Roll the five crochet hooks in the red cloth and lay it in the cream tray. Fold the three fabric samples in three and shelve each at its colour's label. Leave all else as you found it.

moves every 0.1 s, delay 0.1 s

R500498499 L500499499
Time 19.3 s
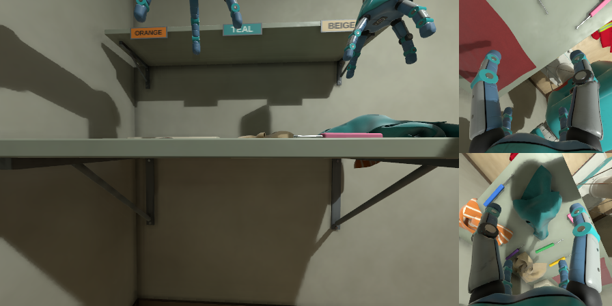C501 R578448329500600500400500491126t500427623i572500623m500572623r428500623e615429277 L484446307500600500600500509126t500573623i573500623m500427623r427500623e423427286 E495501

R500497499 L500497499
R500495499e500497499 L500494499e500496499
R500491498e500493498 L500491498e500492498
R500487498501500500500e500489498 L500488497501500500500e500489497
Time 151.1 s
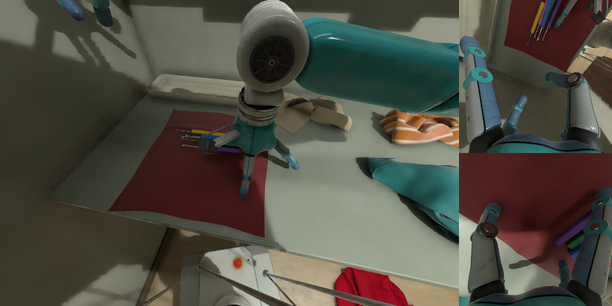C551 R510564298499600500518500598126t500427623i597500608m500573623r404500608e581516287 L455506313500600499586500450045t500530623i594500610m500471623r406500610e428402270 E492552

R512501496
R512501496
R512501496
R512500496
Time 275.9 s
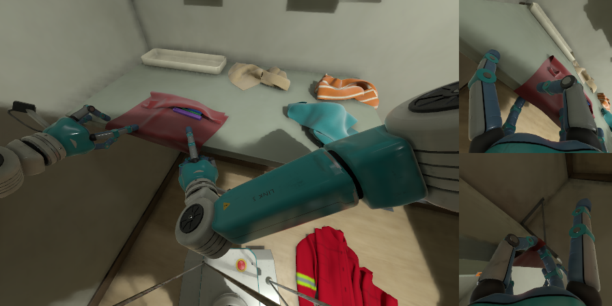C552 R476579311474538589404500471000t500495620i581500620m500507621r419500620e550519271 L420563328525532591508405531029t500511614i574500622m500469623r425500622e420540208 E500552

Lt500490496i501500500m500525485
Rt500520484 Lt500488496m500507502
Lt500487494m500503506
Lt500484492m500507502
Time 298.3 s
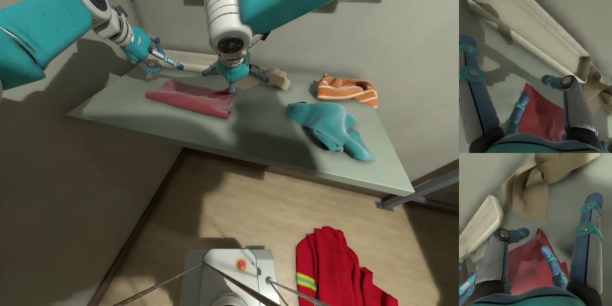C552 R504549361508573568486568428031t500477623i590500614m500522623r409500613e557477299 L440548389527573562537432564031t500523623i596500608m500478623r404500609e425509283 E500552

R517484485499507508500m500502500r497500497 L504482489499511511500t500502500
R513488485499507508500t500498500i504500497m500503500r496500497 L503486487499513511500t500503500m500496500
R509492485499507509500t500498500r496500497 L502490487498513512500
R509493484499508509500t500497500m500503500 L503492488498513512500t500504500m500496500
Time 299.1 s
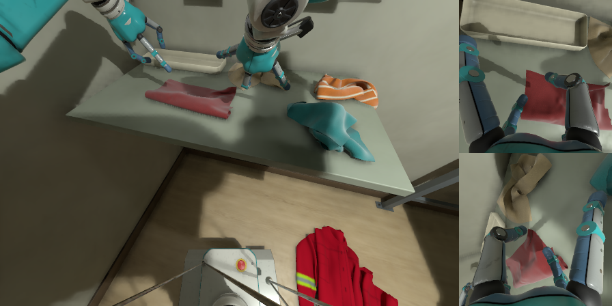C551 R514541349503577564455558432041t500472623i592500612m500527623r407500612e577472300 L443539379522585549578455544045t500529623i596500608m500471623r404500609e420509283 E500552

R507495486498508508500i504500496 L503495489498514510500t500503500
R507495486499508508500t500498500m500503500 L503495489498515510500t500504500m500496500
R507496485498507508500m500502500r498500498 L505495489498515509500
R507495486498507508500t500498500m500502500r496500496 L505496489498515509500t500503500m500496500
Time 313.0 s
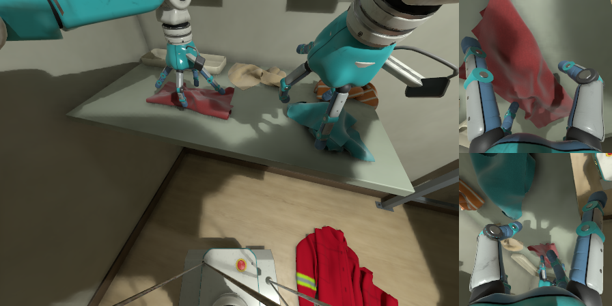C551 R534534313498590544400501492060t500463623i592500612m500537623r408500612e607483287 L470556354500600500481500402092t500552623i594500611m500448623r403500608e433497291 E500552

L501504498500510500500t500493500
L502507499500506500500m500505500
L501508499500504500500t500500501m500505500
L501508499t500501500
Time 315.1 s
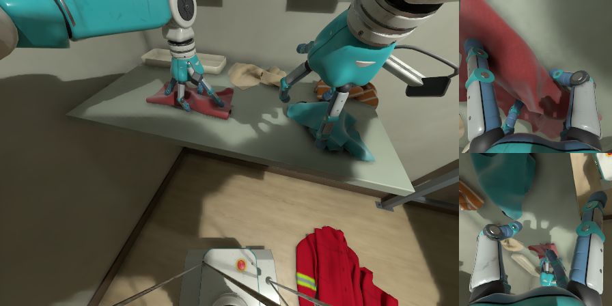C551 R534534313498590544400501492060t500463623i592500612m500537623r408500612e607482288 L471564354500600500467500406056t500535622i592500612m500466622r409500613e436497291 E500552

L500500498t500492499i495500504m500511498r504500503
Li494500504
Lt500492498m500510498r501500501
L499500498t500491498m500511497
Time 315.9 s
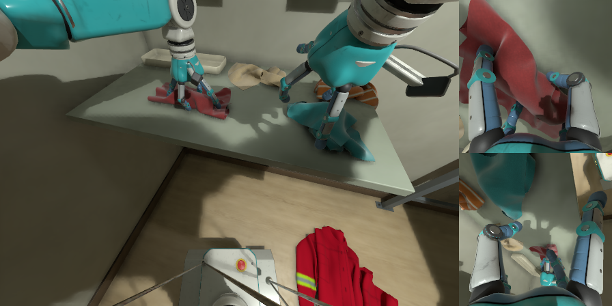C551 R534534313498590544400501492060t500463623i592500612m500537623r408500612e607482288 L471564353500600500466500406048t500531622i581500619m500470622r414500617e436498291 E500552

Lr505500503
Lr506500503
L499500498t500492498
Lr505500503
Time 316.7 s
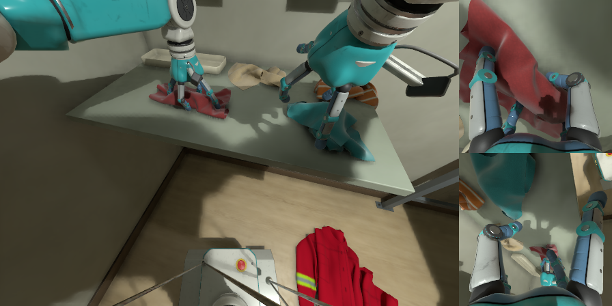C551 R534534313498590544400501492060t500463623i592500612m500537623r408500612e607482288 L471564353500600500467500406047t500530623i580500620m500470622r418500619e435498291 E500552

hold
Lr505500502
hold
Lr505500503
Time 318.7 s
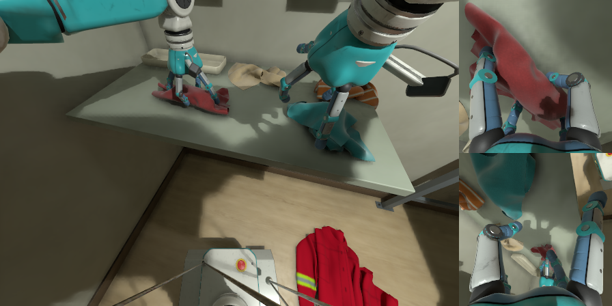C551 R534534313498590544400501492060t500463623i592500612m500537623r408500612e607482288 L471559353500600500467500406047t500530622i580500620m500470623r424500622e434497291 E500552

hold
hold
hold
hold
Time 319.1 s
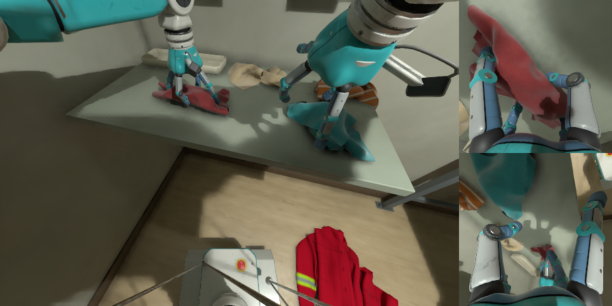C551 R534534313498590544400501492060t500463623i592500612m500537623r408500612e607482288 L471559353500600500467500406047t500530622i580500620m500470623r424500622e433497291 E500552

hold
hold
hold
hold
hold
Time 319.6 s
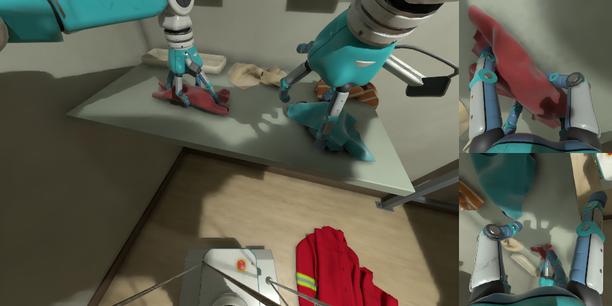C551 R534534313498590544400501492060t500463623i592500612m500537623r408500612e607482288 L471559353500600500467500406046t500530622i580500620m500470623r424500622e433497291 E500552

hold
hold
hold
hold
hold
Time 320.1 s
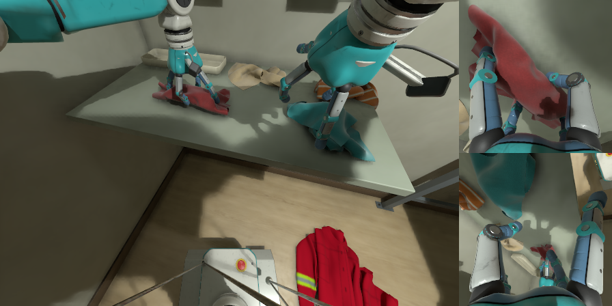C551 R534534313498590544400501492060t500463623i592500612m500537623r408500612e607482288 L471559353500600500467500406046t500530622i580500620m500470623r424500622e433497291 E500552

hold
hold
hold
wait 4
Lt500494499m500508498
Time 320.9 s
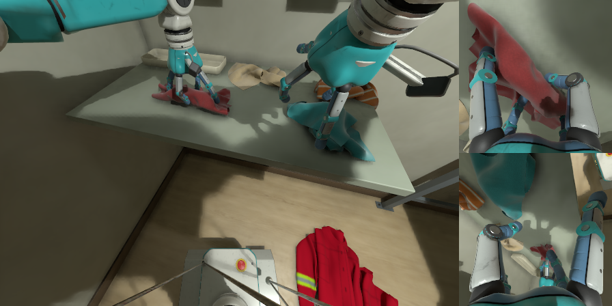C551 R534534313498590544400501492060t500463623i592500612m500537623r408500612e607482288 L471559353500600500467500406034t500525621i579500621m500478621r424500622e433497291 E500552

L500498500t500495500i499500500m500505499
hold
Lt500496499i499500500m500504499
Lt500495499i498500501m500504499
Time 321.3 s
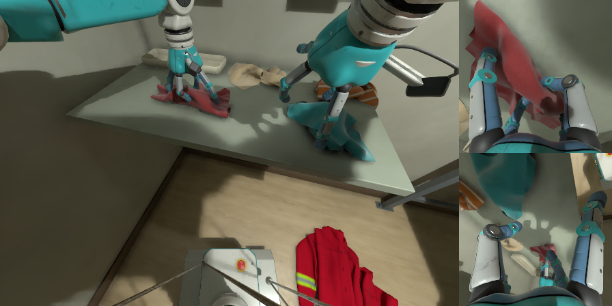C551 R534534313498590544400501492060t500463623i592500612m500537623r408500612e607482288 L471559353500600500467500406021t500519620i578500621m500485619r424500622e434497291 E500552

Li497500501
Lm500503500
Lt500497500m500503500
Lt500497500m500503500
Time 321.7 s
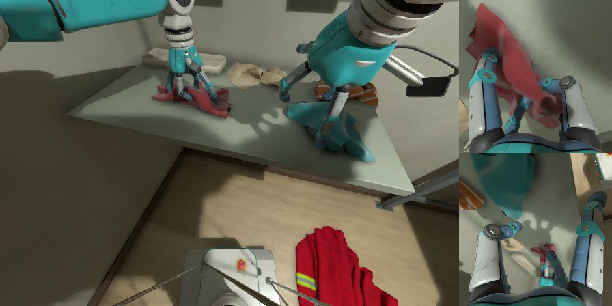C551 R534534313498590544400501492060t500463623i592500612m500537623r408500612e607482288 L471559353500600500467500406014t500516620i575500622m500489618r424500622e434497291 E500552

Lt500496499m500503499
Lt500497499m500502500
L500497499t500500501i501500500m500498502
L499496499t500502502i503500499m500496503r498500499
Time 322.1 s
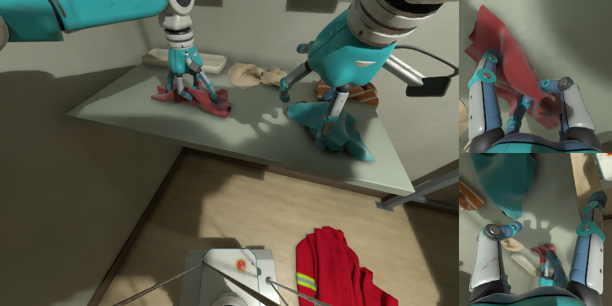C551 R534534313498590544400501492060t500463623i592500612m500537623r408500612e607482288 L471559353500600500467500406008t500513620i575500622m500491618r424500622e434497291 E500552

L498494498499500500500i506500497m500495503r495500497
L498492498498500500500i508500496r492500495
L497490498498500501500t500501501i509500495r491500495
L497489498497500501500i509500495m500498501r491500495
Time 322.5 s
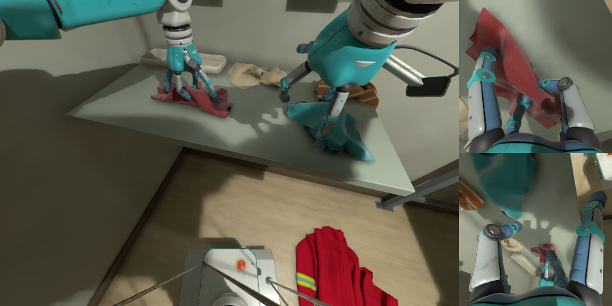C551 R534534313498590544400501492060t500463623i592500612m500537623r408500612e607482288 L470557353500600498467498406014t500515622i580500620m500487621r420500620e433496292 E500552

L497489498t500501501i507500495r492500495
L497490498498500501500t500503501i511500492m500496502r489500492
L496490498497500501500t500504501m500494502
L497489498497500501500m500495501
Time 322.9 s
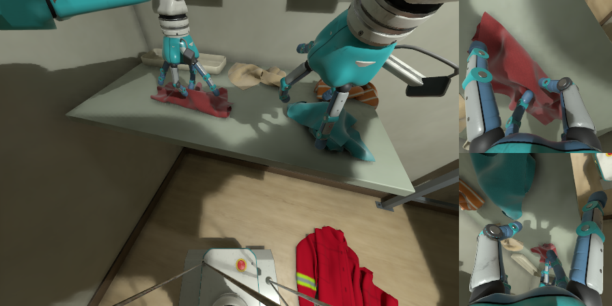C551 R534534313498590544400501492060t500463623i592500612m500537623r408500612e607482288 L469553352499600495467495406017t500516623i589500614m500485622r410500614e432495292 E500552

L498490498498500500500
L498490498498500500500i501500499
L497490498497500501500
L496490498497500501500
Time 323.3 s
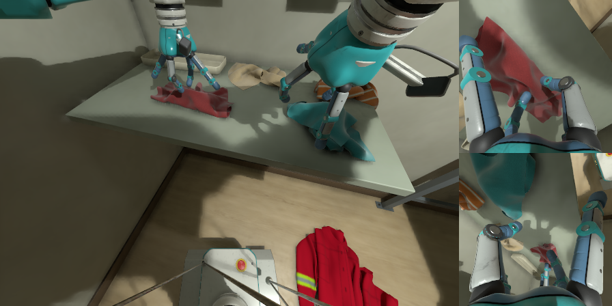C551 R534534313498590544400501492060t500463623i592500612m500537623r408500612e607482288 L468549351498600491467491406025t500519623i596500609m500481623r404500609e432493293 E500552

L497490498498500501500i501500499
L498491498498500501500
L499493499
Li502500498
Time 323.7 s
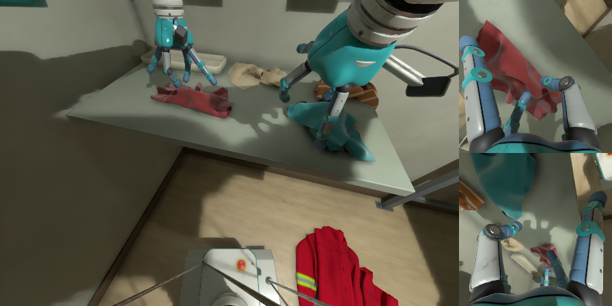C551 R534534313498590544400501492060t500463623i592500612m500537623r408500612e607482288 L466546351497599487467487407026t500519623i595500610m500480623r404500609e433491294 E500552

L499498499
hold
hold
hold
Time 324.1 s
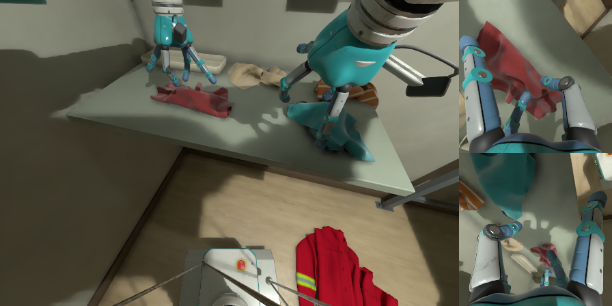C551 R534534313498590544400501492060t500463623i592500612m500537623r408500612e607482288 L466546351497599487467486407026t500519623i595500610m500480623r404500609e433490294 E500552

R497499502499503501500 L498498500500499500500t500501500m500499500
R493499506497507503500t500499500m500501500 L496498501501498500500t500503500m500497500
R488500510496511505500 L494498502502497500500
R484501512495514507500t500498500m500502500 L492498502502497500500t500504500m500496500
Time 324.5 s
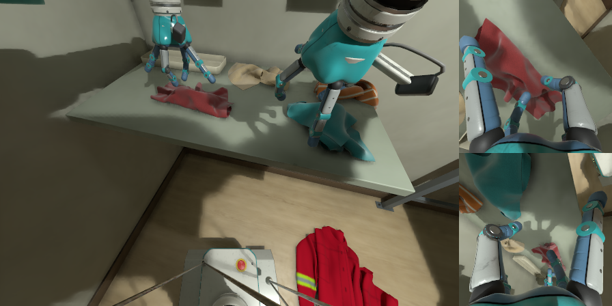C551 R532534315498591542400498499061t500463623i592500612m500537623r408500612e605483288 L465546351497599487469487406029t500521623i595500610m500479623r404500609e432490294 E500552

R483502513495515507500 L492498502502497499500
R484502513495515507500t500498500m500502500 L493498503502496499500t500503500m500496500
R484502512495516506500 L493497503502495500500t500503500
R484503511495516506500t500498500m500502500 L492498503502495500500t500503500m500496500
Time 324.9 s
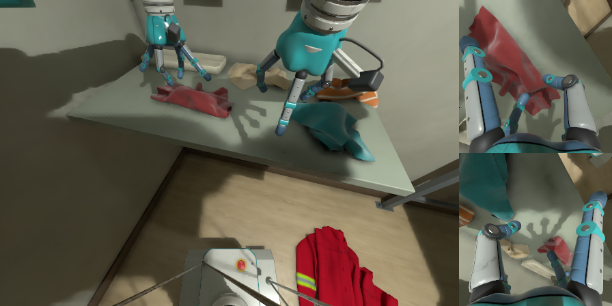C551 R524536320497594535403489522064t500461623i592500612m500538623r408500612e598487290 L462545353498599490474490404036t500525623i595500610m500475623r404500609e429492294 E500552

R484504512495515506500m500502500 L491499503502496500500t500504500m500496500
R484505512495515506500t500498500m500503500 L492500503502496500500
R485506512495516505500m500502500 L492499503502495500500t500504500m500496500
R485506512495516505500t500498500m500502500 L492499503501495499500t500503500
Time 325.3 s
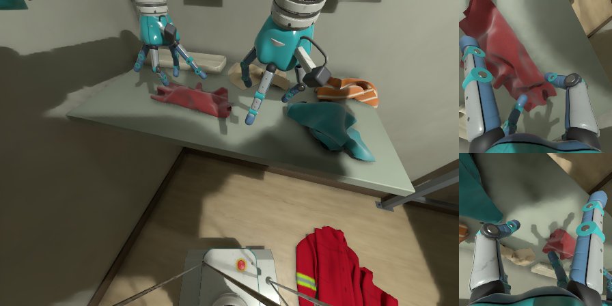C551 R517538326497596528413484546068t500459623i592500612m500541623r408500612e590490292 L458546354499600493481493402044t500529623i595500610m500471623r404500609e426492294 E500552

R485505512495516505500m500502500 L492499503501495499500t500504500m500496500
R485505512495516505500t500498500m500503500 L493499503502495499500m500496500
R485505512495516504500t500498500m500502500 L493498503502495500500t500504500m500495500
R485505511495516504500t500497500m500503500 L493499504501494500500
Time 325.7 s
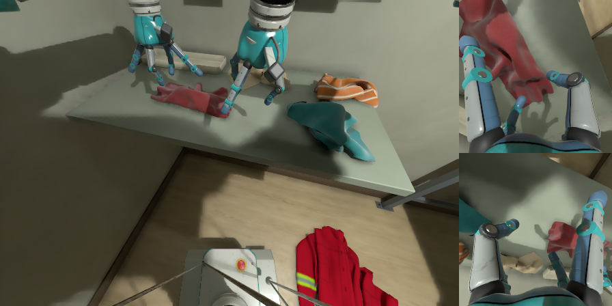C551 R511542331496598520428483567072t500457623i592500612m500543623r408500612e581493293 L455546356501600495488495401052t500533624i595500610m500467623r404500609e424493293 E500552

R485506511495516504500m500502500 L493500504501494499500t500505500m500495500
R485506511495517503500t500497500m500503500 L493500503501495499500m500497500
R485507511495517503500 L492502503501494499500t500505500m500495500
R484507510495516503500t500498500m500503500 L493504503501493499500
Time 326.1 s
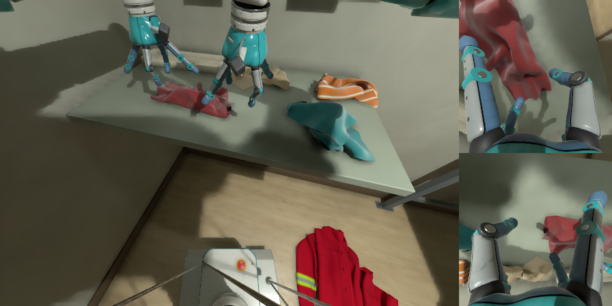C551 R504545336495599513448486584077t500455623i592500612m500545623r408500612e571495293 L452546358502600496497497400061t500537624i595500610m500463623r404500609e423493293 E500552

R485508510495516502500t500498500 L493507503501493499500t500505500m500494500
R485509511495517502500t500497500i502500498m500503500 L493509504501494499500m500497500
R485510511495517502500 L493510504501493499500t500506500m500494500
R486510509496516502500t500498500i504500496m500502500 L495510504500493499500t500503500m500496500
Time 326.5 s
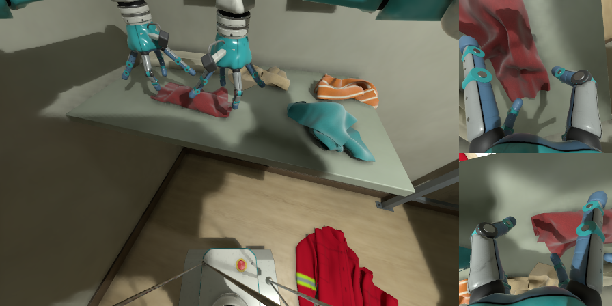C551 R497550341494600506471493595082t500452623i592500612m500548623r408500612e559494293 L449550360504600498507498400071t500542624i595500610m500458623r404500609e422493293 E500552

R489508507497513501500 L495508503500494499500t500505500m500495500
R493505505498509501500m500501500 L496504502501496499500
R496502502499505501500
L499500499
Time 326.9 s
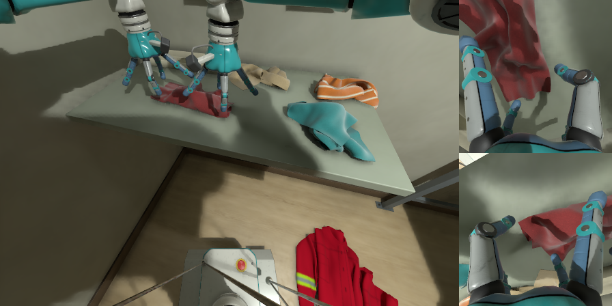C551 R493553344493600502488497599085t500451623i592500612m500549623r408500612e548491292 L447554362506600499515498401080t500547624i595500609m500453623r404500609e423493293 E500552

R500499499 Lm500499500
hold
hold
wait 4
R501501499 L500500500500501500500
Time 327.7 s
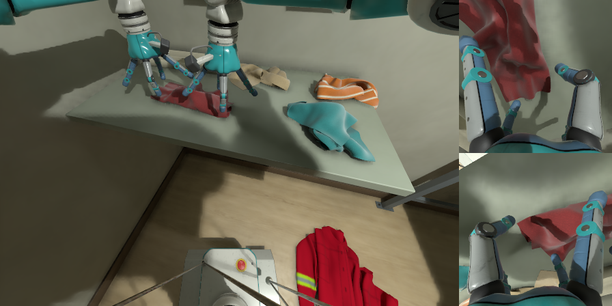C551 R493553344493600502489497599085t500451623i592500612m500549623r408500612e547491291 L447554362505600499515498401082t500548624i595500609m500453623r404500609e423493293 E500552

R501504498500501499500 L499503500500502500500
R502507498 L499506500500503500500
R501509499500501500500 L498508500500504500500
R502510500499502500500 L499510502500504500500
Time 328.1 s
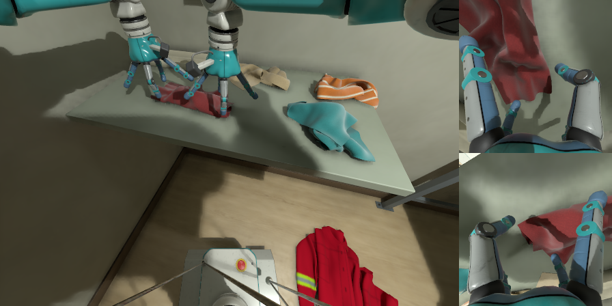C551 R494556344494600502490497599085t500451623i592500612m500549623r408500612e547492291 L446557362505600498511498401082t500548624i595500609m500453623r404500609e424493293 E500552

R501510499 L500510502501505500500t500501500m500499500
R500510499500501499500i502500498 L500509502501505500500
R500511500500502499500 L499510501500504500500
R500508500i504500496 L500507501500503500500e522483505
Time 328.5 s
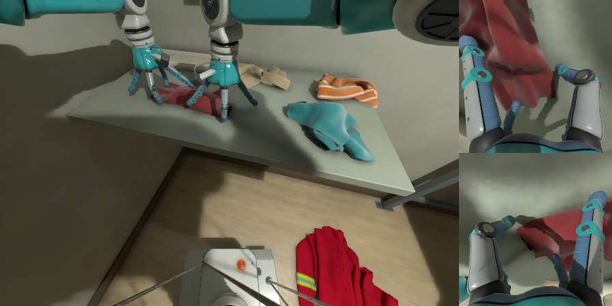C551 R494562344495600501492498600085t500451623i592500612m500549623r408500612e544493290 L446562363506600498504498400083t500549624i595500609m500452623r404500609e429491294 E500552

R500505499 L500504500501503500500e521484504
L499501499e514491503
Le506497501
R500501499 Lm500499500
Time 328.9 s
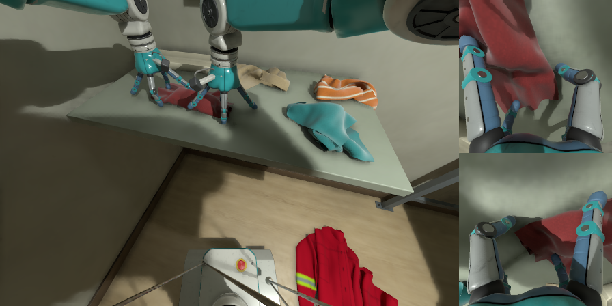C551 R494564344495600501493498600085t500451623i592500612m500549623r408500612e541492289 L446564364506600499501499400083t500549624i595500609m500452623r404500609e437485296 E500552

hold
Rt500503500m500496500 Lt500496500i501500499m500502501
Rt500507500i503500497m500488500r497500497 Lt500493500m500511500
Rt500519497i501500499m500472495r499500499 Lt500498500m500502501
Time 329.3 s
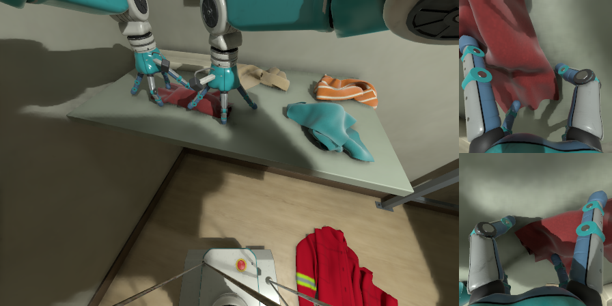C551 R494564344495600501493498600085t500451623i592500612m500549623r408500612e541492289 L446564364505600500501500400081t500547624i595500610m500453623r404500609e438485296 E500552

Rt500531492i499500501m500457486r501500501 Lt500493499i500500499m500514499r501500500
Rt500531490i495500504m500461484r505500503 Lt500498499i501500499m500502500r500500499
Rt500491502i506500495m500515503r494500495 Lt500490498i501500499m500514498r501500500
Ri506500495r495500496 Lt500481495i499500501m500526493r503500503
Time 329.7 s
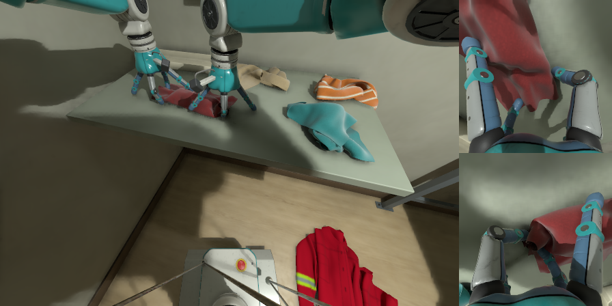C551 R494564344495600501493499600015t500481616i590500614m500510612r411500615e541492288 L446564364505600500501500400068t500541623i593500611m500460623r405500609e438485296 E500552

Rr493500494 Lt500484496i496500503m500523494
Rt500488502i503500497 Lt500490498i494500504m500513497r505500504
Rt500485502m500496500 Lt500497501i494500504m500502501r505500504
Rt500495501i499500501m500475493r501500500 Lt500500502i494500504m500497503r505500504
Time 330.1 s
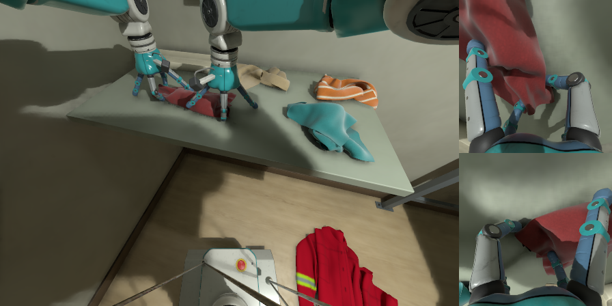C551 R494564344495600501493498600064t500462623i595500609m500540623r406500611e541492289 L446564363505600499501499400031t500525619i589500615m500481618r409500613e438485296 E500552

Rt500510498i497500503m500459483r502500502 Lt500501502i494500504m500496503r506500504
Rt500499500i503500497m500509501r497500497 Lt500501502m500496503r505500503
Rt500499500i503500497r494500495 Li499500500r501500500
Rr494500495 L500499499i503500498r499500499
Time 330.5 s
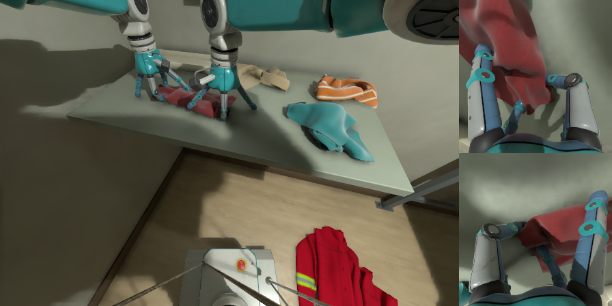C551 R494564344495600501493499600042t500463622i594500611m500519618r408500613e541492289 L446564363506600499501499400035t500526622i583500618m500477621r415500617e438485296 E500552

Rt500495501r497500497 Li506500496r497500498
Rt500495501m500508501r498500498 Li506500496m500498501r496500497
Rm500506501 Li506500496r495500497
Rt500498500m500501500 Lm500498501r496500497
